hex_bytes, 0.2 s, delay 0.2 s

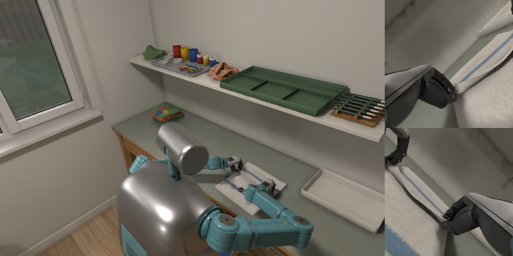R 312 1045 997, 29 91 29, 65 -40 64, 1, tips 14 40 124, 22 56 126, 4 55 125. L 181 1046 1191, 32 92 24, -74 40 -55, 5, tips 16 -38 124, 21 -58 125, 4 -58 125. Base. Camera 1875, -5 52 85, 100 9 0

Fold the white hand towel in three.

8027C07F18DD807802D677FA7F68028008108017FC8107FE7FB8547E671A7F1808C937FD8137FF8017D38047FE7E77FD800800800
